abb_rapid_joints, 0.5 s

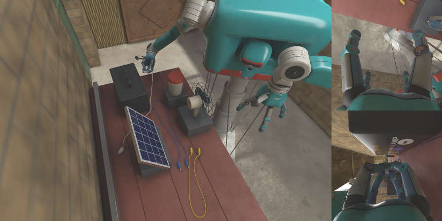R joints -54 16 36 65 -26 88 -87, -29 -544 88, 100 7 -3, -7 69 -72, 9, tips 0 -10 122, 11 0 123, 0 12 123, -11 0 123. L joints 90 28 -67 106 -86 95 6, 353 15 325, 0 0 -100, 0 -100 0, 126, tips 0 73 123, 73 0 123, 0 -73 123, -73 0 123. Torso joints 557. Base. Camera 797 -224 848, -58 -14 -80, -22 97 -1
T_ROB_R: MoveAbsJ [-54.0,15.6,36.5,64.8,-25.5,88.1,-86.9], vmax, fine, tool0;
T_ROB_R: g_MoveTo 8.7;
T_ROB_R: Set_thumb [0.0,-10.4,122.2];
T_ROB_R: Set_index [11.1,0.0,122.5];
T_ROB_R: Set_middle [0.0,11.7,122.6];
T_ROB_R: Set_ring [-10.9,0.0,122.8];
T_ROB_L: MoveAbsJ [89.9,27.9,-67.2,105.6,-85.6,94.8,5.7], vmax, fine, tool0;
T_ROB_L: g_MoveTo 126.1;
T_ROB_L: Set_thumb [0.0,72.7,123.1];
T_ROB_L: Set_index [72.8,0.0,123.1];
T_ROB_L: Set_middle [0.0,-72.8,123.1];
T_ROB_L: Set_ring [-72.8,0.0,123.1];
Set_torso [556.6];
Set_base [0.0,0.0,0.0];

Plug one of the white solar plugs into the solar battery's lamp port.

T_ROB_R: MoveAbsJ [-45.0,19.7,35.8,49.8,-26.6,91.9,-90.6], vmax, fine, tool0;
T_ROB_R: g_MoveTo 0.0;
T_ROB_R: Set_thumb [0.0,10.0,108.9];
T_ROB_R: Set_index [-18.0,0.0,100.4];
T_ROB_R: Set_middle [0.0,-18.3,99.5];
T_ROB_R: Set_ring [19.1,0.0,99.7];
T_ROB_L: MoveAbsJ [89.9,27.9,-67.2,105.7,-85.6,94.8,5.7], vmax, fine, tool0;
